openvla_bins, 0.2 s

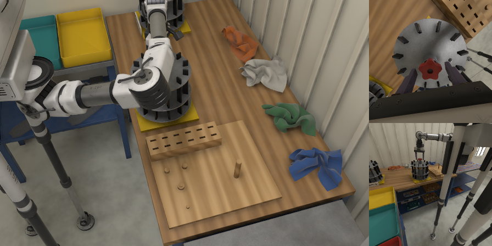R -89 -235 1387, 0 64 77, -33 73 -61, 70. Base. Camera 1987, 0 -64 -77

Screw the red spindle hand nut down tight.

128 126 126 128 128 128 162 128 128 128
